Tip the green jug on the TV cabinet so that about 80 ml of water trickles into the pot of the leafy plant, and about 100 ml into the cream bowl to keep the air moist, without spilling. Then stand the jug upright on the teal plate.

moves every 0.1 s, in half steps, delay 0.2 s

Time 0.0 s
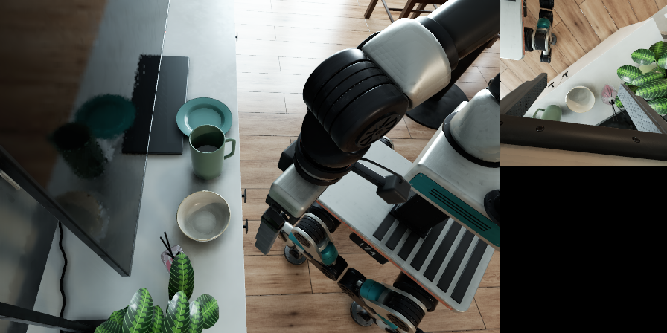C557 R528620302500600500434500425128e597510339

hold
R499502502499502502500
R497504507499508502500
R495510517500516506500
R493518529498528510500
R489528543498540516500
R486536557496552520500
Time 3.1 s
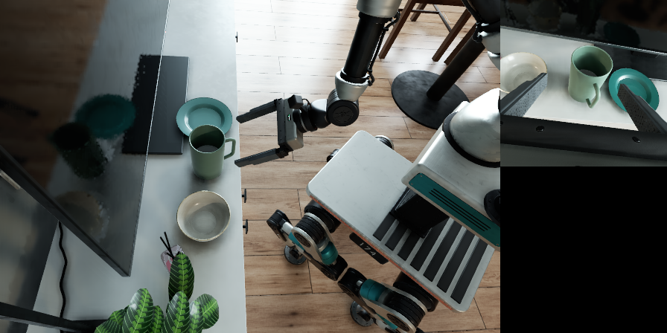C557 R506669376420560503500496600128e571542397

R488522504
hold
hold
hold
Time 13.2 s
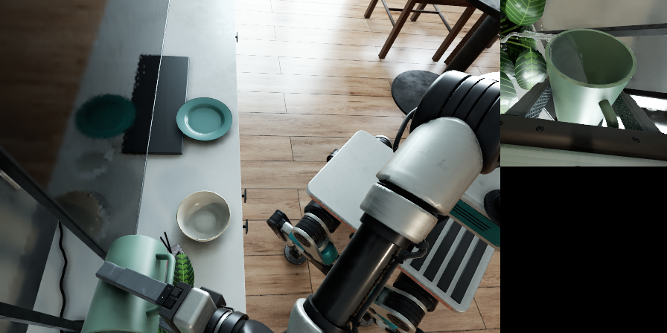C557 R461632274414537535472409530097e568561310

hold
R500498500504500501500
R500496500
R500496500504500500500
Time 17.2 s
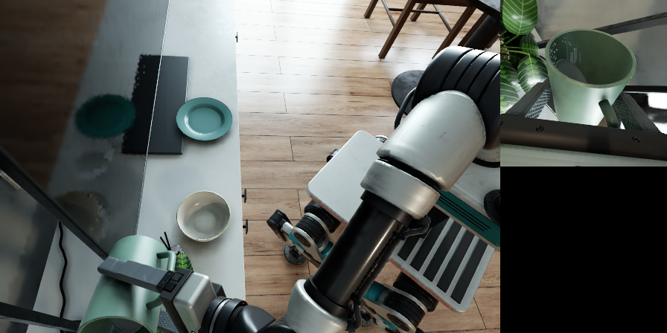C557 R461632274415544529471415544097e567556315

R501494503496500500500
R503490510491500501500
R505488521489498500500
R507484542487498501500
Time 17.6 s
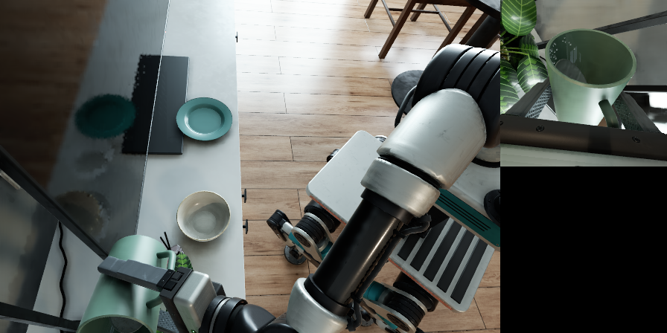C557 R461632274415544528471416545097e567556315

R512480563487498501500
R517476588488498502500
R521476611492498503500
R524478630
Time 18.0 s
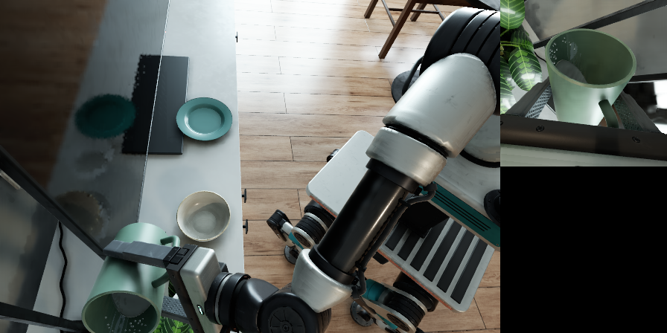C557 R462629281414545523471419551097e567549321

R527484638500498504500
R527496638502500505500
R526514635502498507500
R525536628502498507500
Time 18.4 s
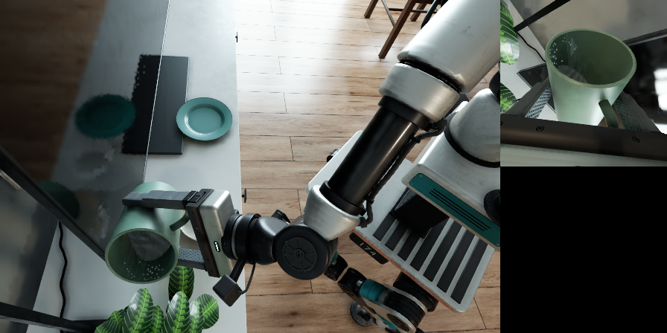C557 R465626298413544521472420553097e570536333

R523558621502498505500
R523578610502498505500
R521596605502498505500
R521606599502498505500
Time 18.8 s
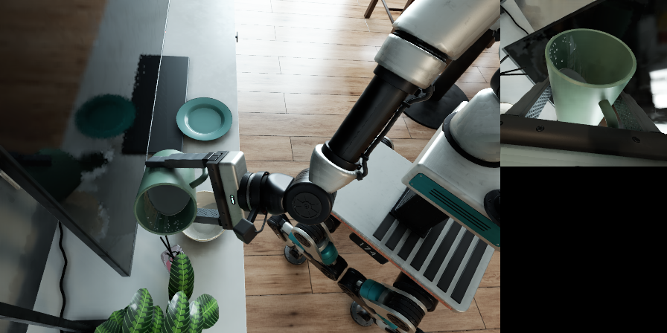C557 R470632320411540520475418552097e570532342

R519612598502498505500
R519612593502498505500
R518612595502498507500e450590539
R518606586502498505500e455592532
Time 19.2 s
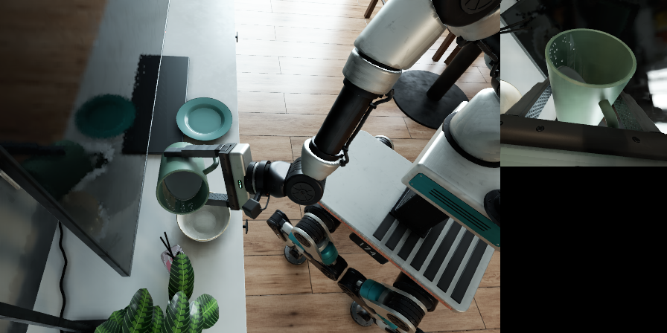C557 R472647334409538519476417551097e563541349

R517598578504498506500e461590528
R514586563509498506500e468584522
R513574550511498504500e474580511
R508558535513498505500e481568499
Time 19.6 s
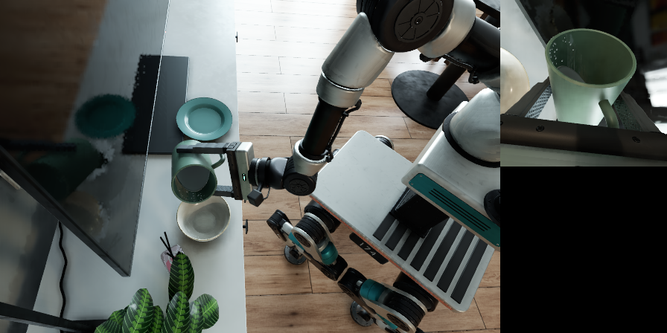C557 R475666350408534518479416549097e556555354

R506542522516500504500e487554490
R503530510516500504500e491542486
R503520503514500503500e494534483
R502514501e496526483
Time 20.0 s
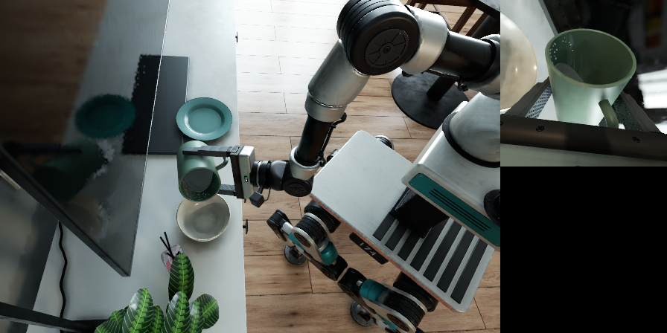C557 R476675355407530520481412543097e552566355

R502508501506500502500
R500504500504500501500
R500500500
hold
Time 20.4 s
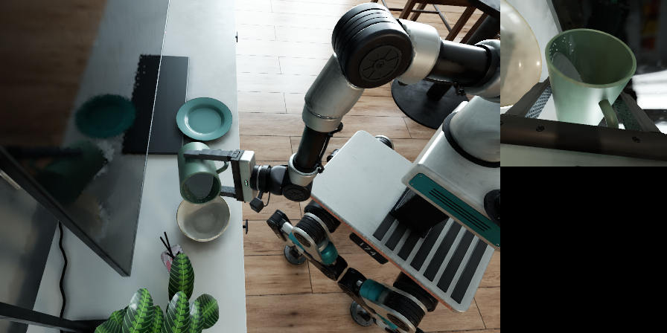C557 R476678356406528521482409538097e551571353

hold
R500498500
hold
hold
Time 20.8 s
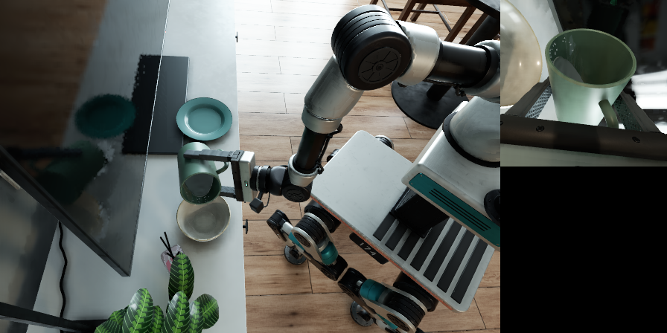C557 R476678356406528521482409538097e551571352

hold
hold
hold
hold
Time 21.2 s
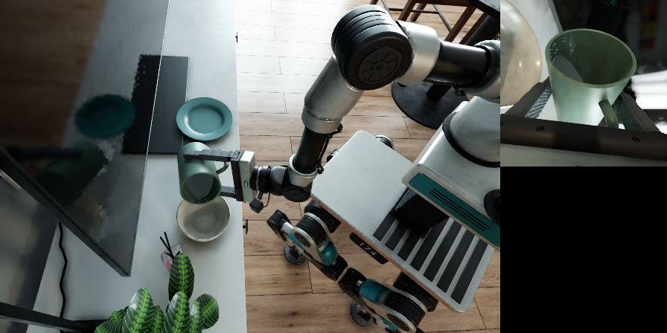C557 R476678356406528521482409538097e551571352

hold
hold
R500500500506500502500
R500500500511500504500
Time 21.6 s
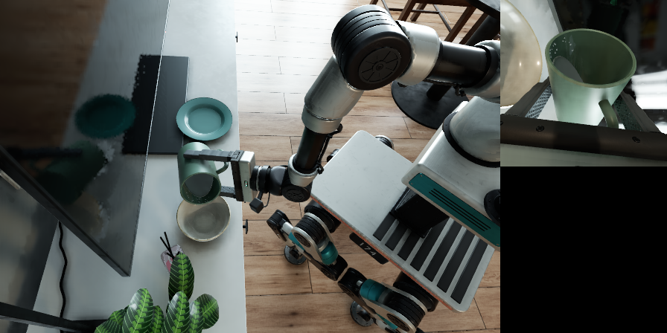C557 R476678356406528521482409538097e551571352

R501500498516500504500
R501500498519500505500
R501498498519500505500
R501498498517500505500
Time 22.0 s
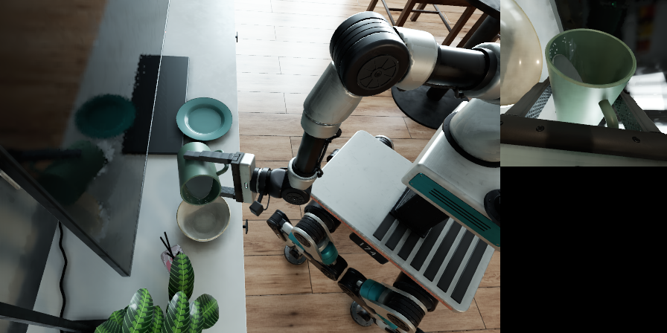C557 R476678355406525523483407533097e551573351

R501496496514500503500
hold
R500496500506500502500
R500498500504500501500
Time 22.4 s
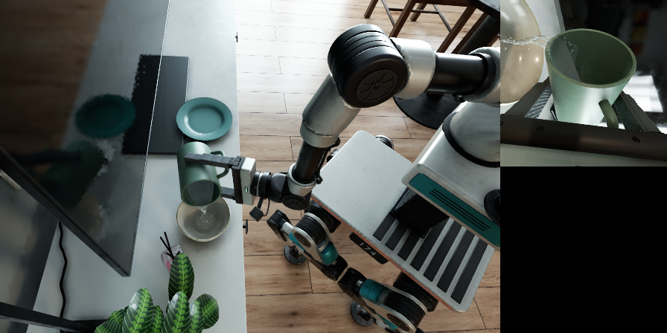C557 R476678355405521525485404524097e551576348

R500498500504500501500
R501498498504500501500
hold
R501498498504500501500
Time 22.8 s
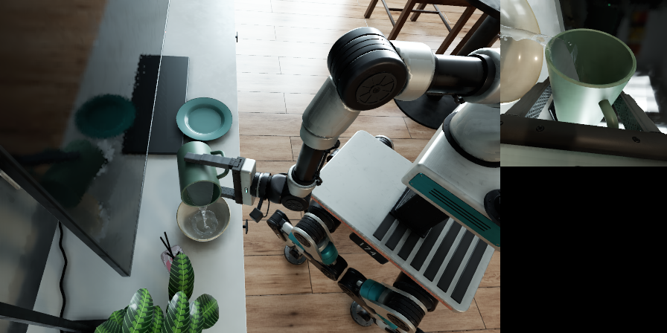C557 R476678355405519525486403522097e551577347

hold
R500498500504500500500
R500498500
R500498500504500501500
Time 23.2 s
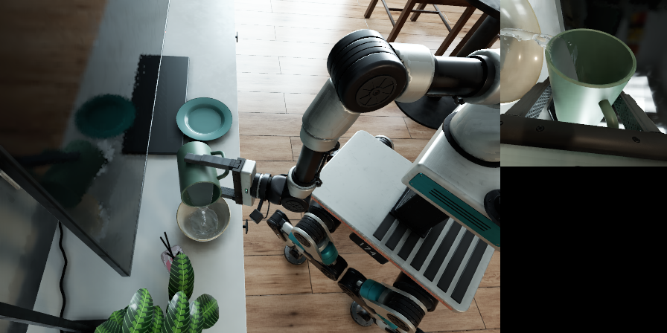C557 R476678355405519526487403520097e551577346

R501498498504500501500
R501498498504500501500
R500498500504500501500
R500498500504500501500
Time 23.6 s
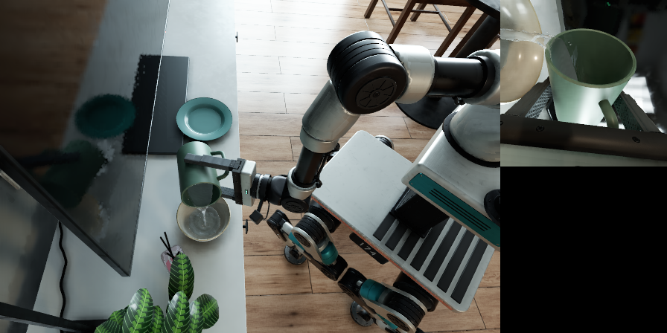C557 R476678355405518526487403519097e551578346

R502498501504500501500
R501498498504500501500
R500498500504500501500
R500498500504500501500
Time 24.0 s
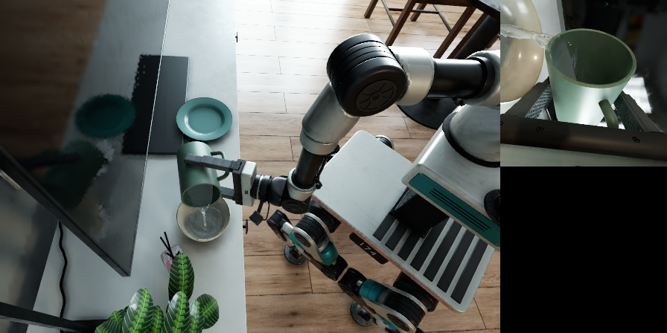C557 R476678355405517526487402517097e551579345

R500498500504500501500
R501498498504500500500
R501498498504500500500
hold
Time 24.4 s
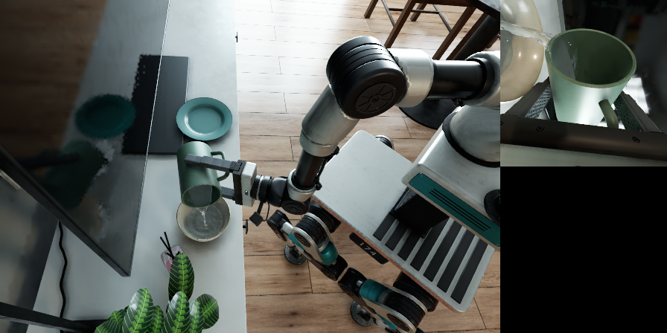C557 R476678355405516527488402515097e551579345

R500498500496500500500
R499498502488500497500
R500500504480500496500
R500502506476500495500
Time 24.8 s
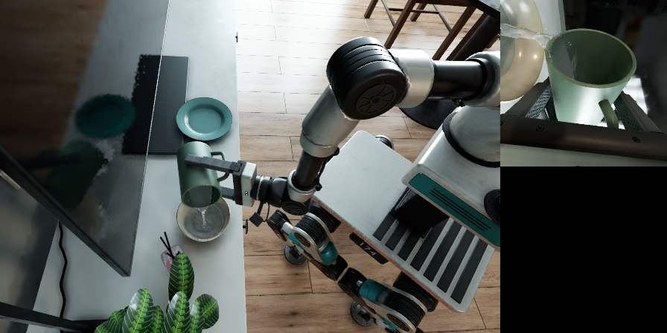C557 R476678355405516527488402515097e551579344

R500502506476500495500
R499502504479500494500
R499498504484500496500
R499498502488500497500
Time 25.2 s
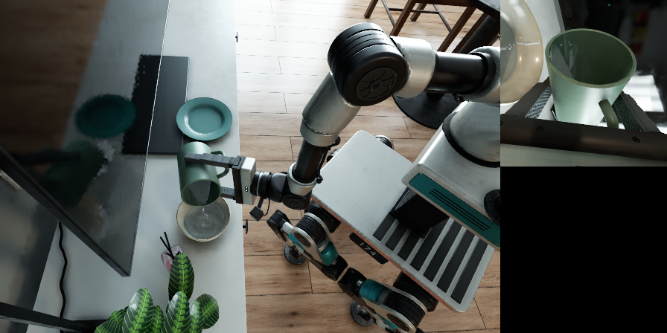C557 R476678355406522524485405527097e551576348

hold
hold
hold
hold
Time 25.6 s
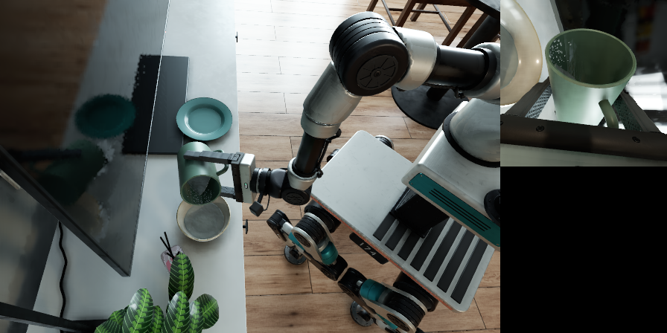C557 R476678356406525523483407533097e551574351

hold
hold
hold
hold
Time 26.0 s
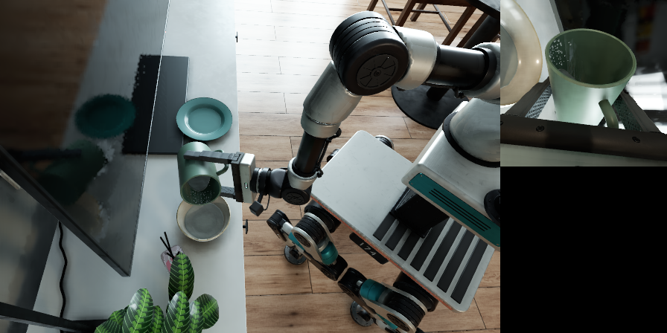C557 R476678356406525523483407533097e551573351

hold
hold
hold
hold
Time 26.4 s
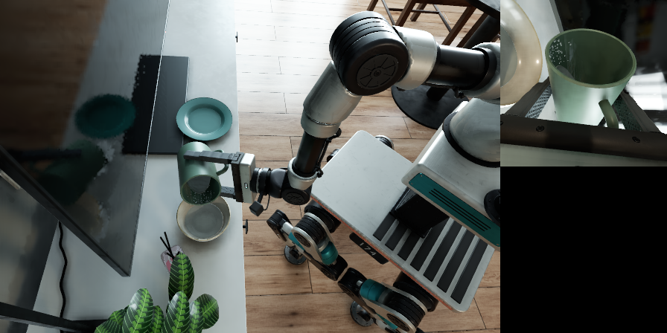C557 R476678356406525523483407533097e551573351

hold
hold
hold
hold
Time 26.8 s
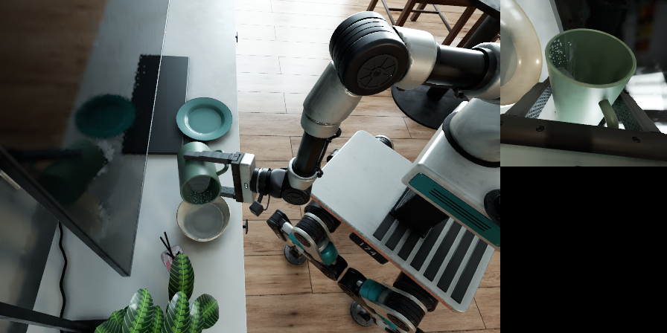C557 R476678356406525523483407533097e551573351

hold
hold
R500498500498500499500
R499496502494500498500
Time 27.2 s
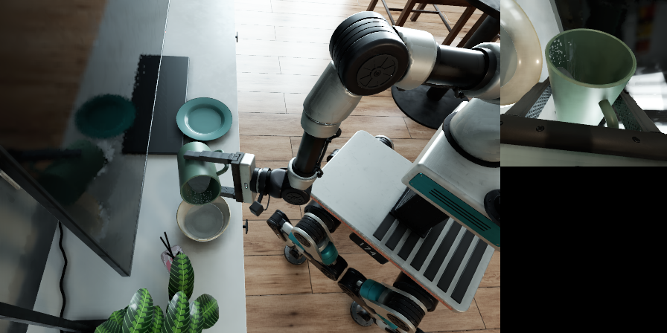C557 R476678356406525523483407533097e551573351

R500494506488502497500
R500492515482502497500
R499492530475504497500
R499492547469506496500e505470552
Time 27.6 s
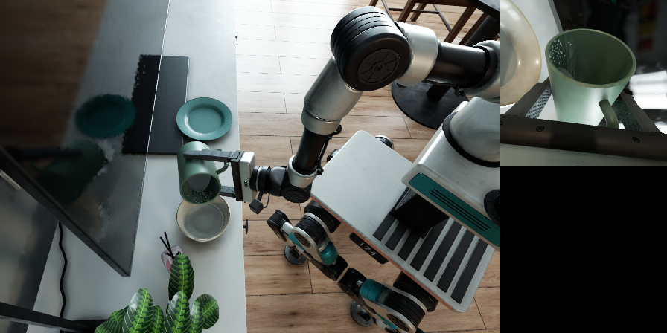C557 R476678356406527522482409537097e551572353

R499492562463508496500
R500494577458510496500
R498496592454512497500
R499500601454514497500
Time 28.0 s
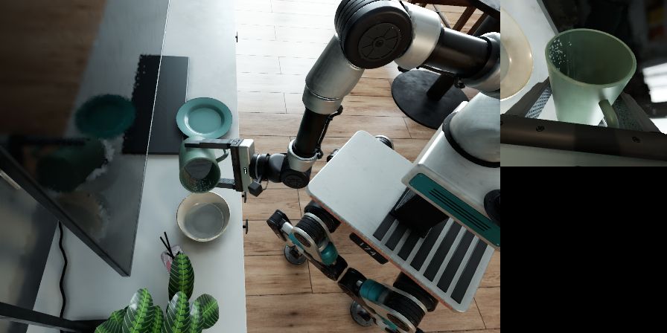C557 R476677363408533520482417553097e552568360

R497500606453514499500
R498500609453514499500
R497500611451514498500e537484607
R497500611452514496500
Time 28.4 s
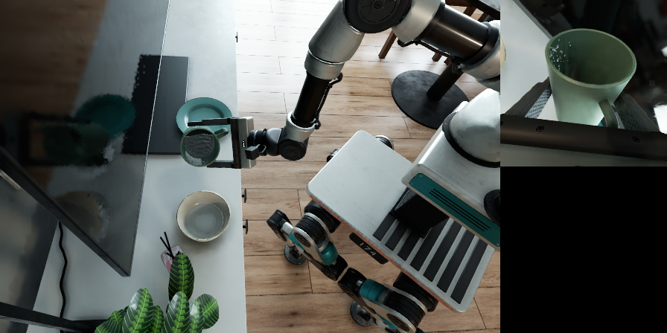C557 R475677379410539517485434574097e555563377

R498500609452514496500
R500500610454516497500
R498500609454516497500
R499500607454514497500e567512613
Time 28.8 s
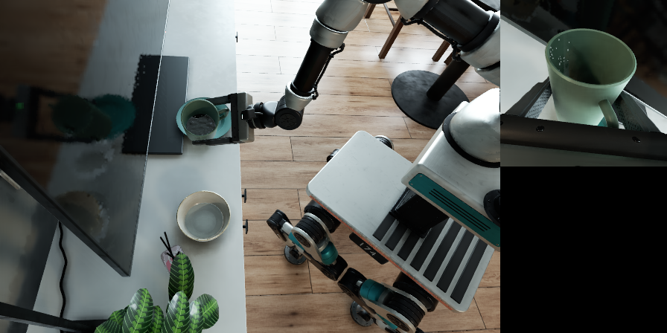C557 R475677396412545513491456590097e561561394

R498504603456514498500e582528625
R499510596458512498500e593546629
R499514584464512499500e593562618
R500520571470510499500e582568597
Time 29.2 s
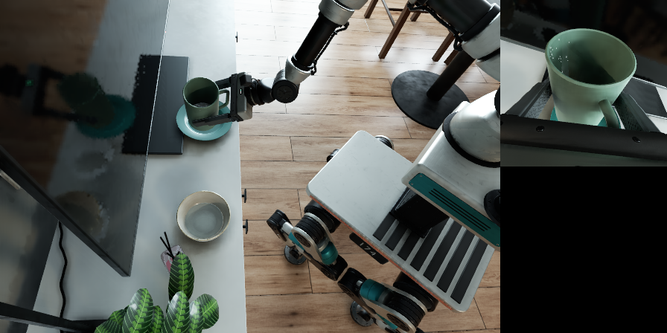C557 R474678413413549508498481598097e571562412

R500522554478508500500e565564571
R500524539485506500500e549562551
R500524522
R500520511
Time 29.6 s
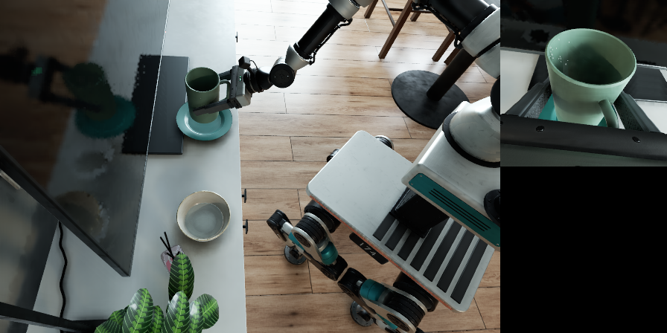C557 R474682423414551504503497600097e584572428

R500512504497500501500
R500506500
hold
hold
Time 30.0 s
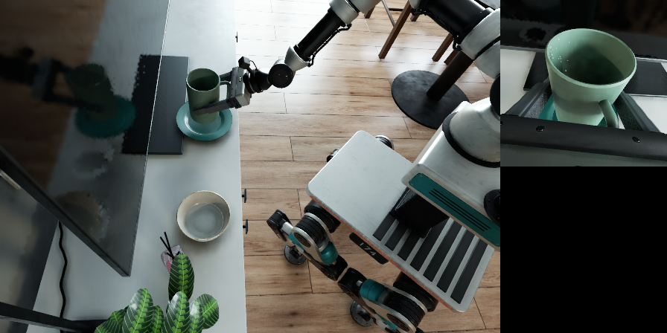C557 R474685425414551504504500600097e588578432

hold
R500506500e508516507
R500516500e509530510
R502530501e513542511
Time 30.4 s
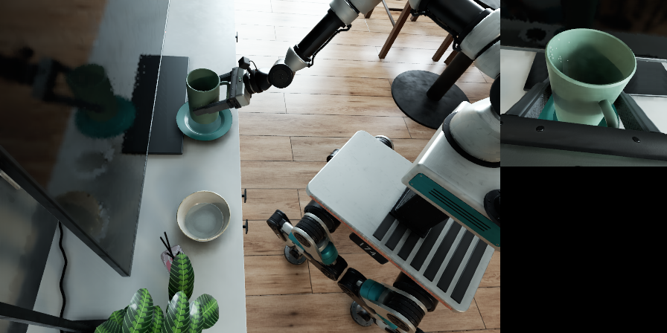C557 R474685425414551503504500600097e588579433

R502538501e511548511
R501538498
R500530500
R502522501
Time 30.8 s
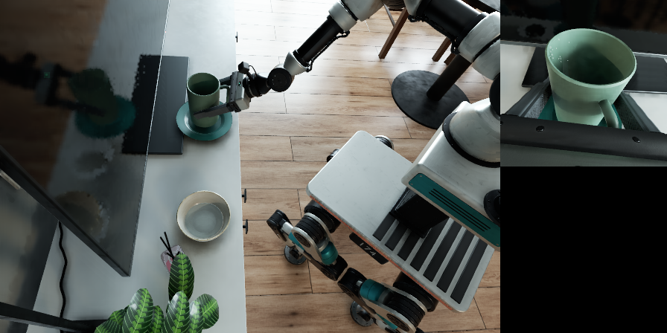C557 R474690425414551503504500600097e590585434

R502514501
hold
hold
hold
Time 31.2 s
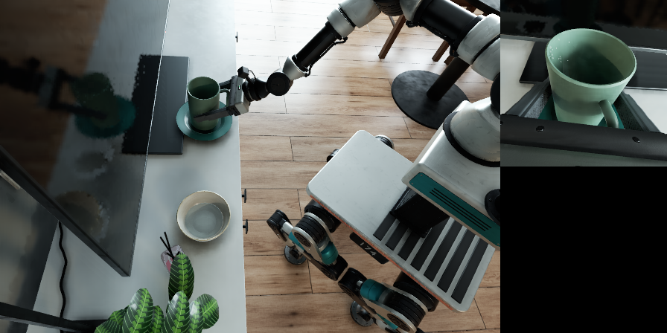C557 R474694425414551503504500600097e590589434

R500500500
R500504500
R500506500
R500498500
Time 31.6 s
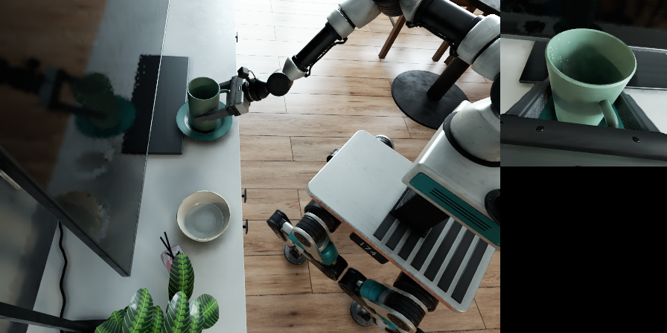C557 R474694425414551503504500600097e590590434

hold
hold
hold
hold
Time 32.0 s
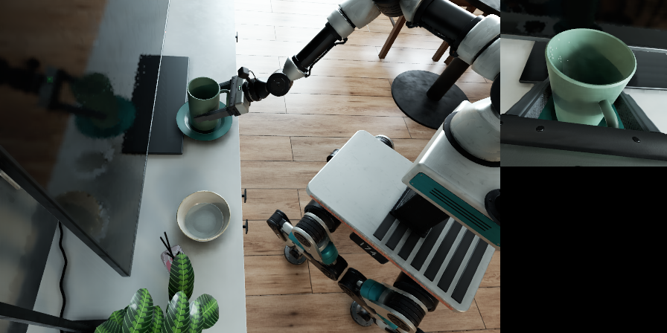C557 R474694425414551503504500600097e591590435

hold
R500500500500500500531
hold
hold
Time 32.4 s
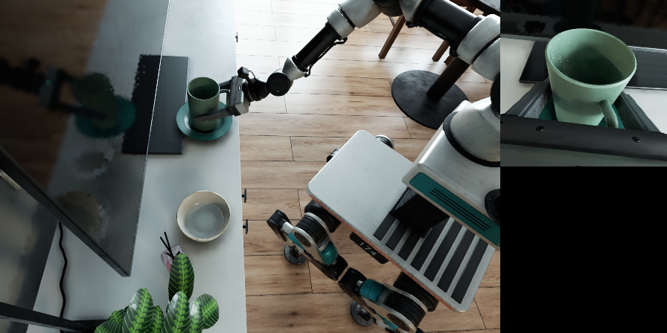C557 R474694425414551503504500600097e590590434

hold
hold
R507498498
R516492498
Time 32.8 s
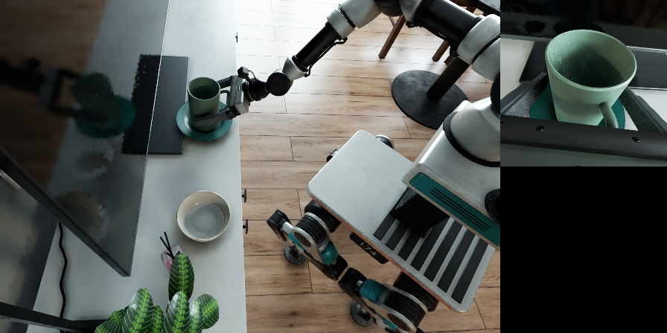C557 R474694425414551503504500600128e590590434

R533480498
R552468499
R570456497
R581448497
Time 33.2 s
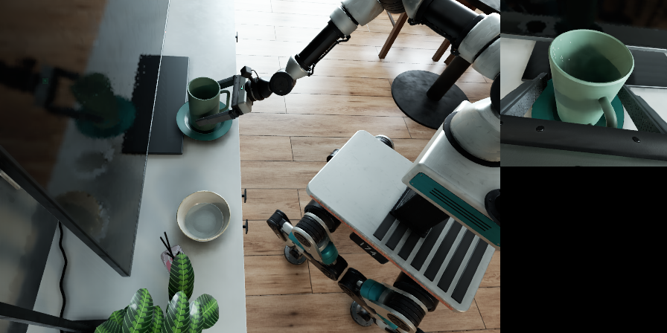C557 R476693425414551503504500600128e592588435

R587438498e560424523
R589426497e564414519
R589418497e568406514
R588414496e572406509
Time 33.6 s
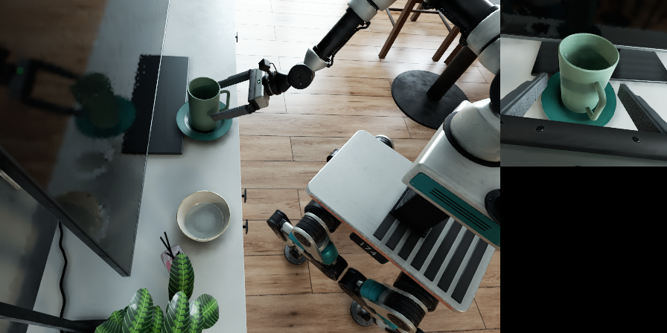C557 R490683425414551504504500600128e599578439

R575424495e563418503
R557440497
R536462497
hold
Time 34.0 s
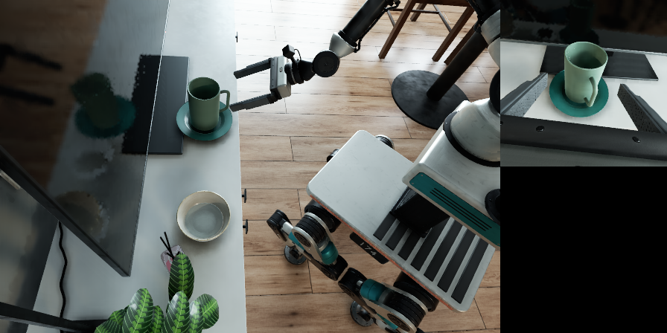C557 R503671424414551504504500600128e610564441

hold
R503498499
hold
hold
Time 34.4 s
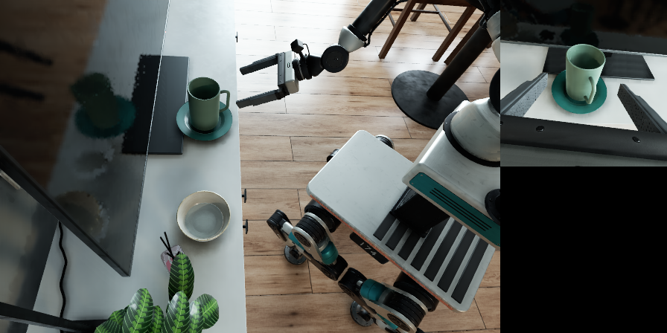C557 R506667424414551503504500600128e614559441

hold
hold
hold
hold
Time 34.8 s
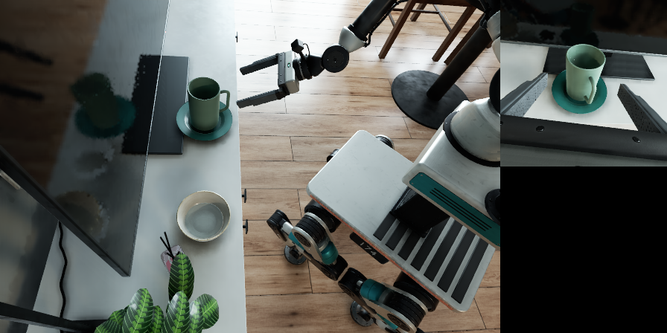C557 R506667424414551503504500600128e614559441

hold
hold
hold
hold
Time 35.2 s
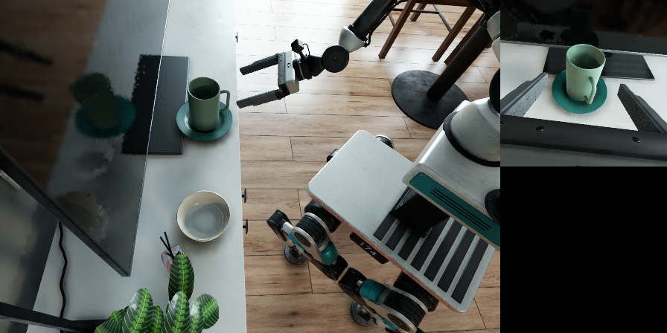C557 R506667424414551503504500600128e614559441

hold
hold
hold
hold
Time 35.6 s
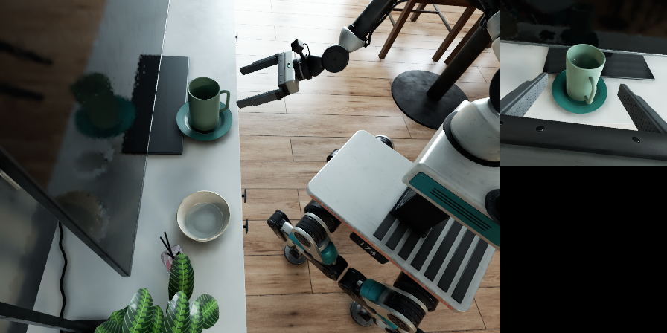C557 R506667424414551503504500600128e614559441

hold
hold
hold
hold
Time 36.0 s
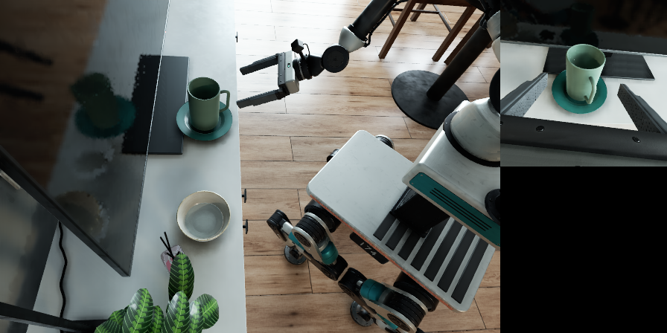C557 R506667424414551503504500600128e614559441

done
